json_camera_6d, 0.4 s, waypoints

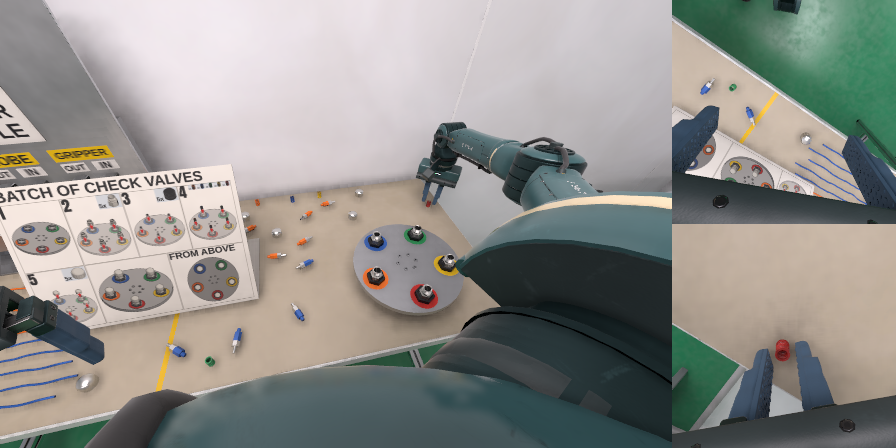R 294 -79 800, 0 71 71, -88 -33 33, 22. L -295 150 232, 0 71 70, -83 40 -40, 110. Base. Head -34 45. Camera 535, 0 -71 -70
{"right": {"position": [0.294, -0.079, 0.800], "rotation": [-0.468, 0.624, -0.626, -0.884, -0.331, 0.331], "gripper": 0.022}, "left": {"position": [-0.295, 0.150, 0.232], "rotation": [0.565, 0.580, -0.587, -0.825, 0.398, -0.401], "gripper": 0.110}, "base": [0.000, 0.000, 0.000], "head": [-0.599, 0.780]}

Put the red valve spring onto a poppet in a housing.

{"right": {"position": [0.295, -0.074, 0.805], "rotation": [-0.468, 0.624, -0.626, -0.884, -0.331, 0.331], "gripper": 0.022}, "left": {"position": [-0.295, 0.150, 0.232], "rotation": [0.565, 0.580, -0.587, -0.825, 0.398, -0.401], "gripper": 0.110}, "base": [0.000, 0.000, 0.000], "head": [-0.598, 0.780]}
